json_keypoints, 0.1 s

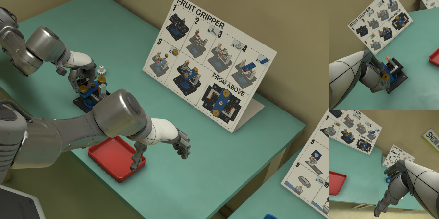R 471 -457 256, 0 0 -100, 100 0 0, 104, tips 9 -10 133, 25 112 135, 7 113 135, -11 113 131. L 449 -6 103, 0 0 -100, -98 -17 0, 10, tips 15 -32 134, 18 -68 136, 7 -48 68, -11 -46 60. Base. Camera 93 -1075 1132, 38 60 -70, 89 -45 9
{"right": {"points": [471.3, -457.3, 376.5, 409.0, -457.0, 256.7, 532.7, -457.0, 256.2], "thumb": [8.8, -9.9, 133.1], "index": [24.9, 112.3, 134.9], "middle": [6.5, 112.7, 135.3], "ring": [-11.4, 113.1, 131.3]}, "left": {"points": [449.0, -6.4, 223.0, 434.0, -9.0, 103.0, 463.5, -3.9, 103.0], "thumb": [15.5, -31.9, 134.0], "index": [17.5, -67.7, 135.5], "middle": [6.9, -48.3, 67.8], "ring": [-11.2, -46.3, 60.4]}, "base": [0.0, 0.0, 0.000]}

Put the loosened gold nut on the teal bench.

{"right": {"points": [471.3, -457.5, 376.4, 409.0, -457.1, 256.6, 532.7, -457.2, 256.1]}, "left": {"points": [448.0, -7.1, 229.2, 437.9, -8.9, 109.2, 457.6, -5.4, 109.2], "thumb": [16.5, -47.9, 129.2], "index": [19.7, -52.0, 130.1], "middle": [6.9, -48.2, 67.5], "ring": [-11.2, -46.0, 60.1]}}
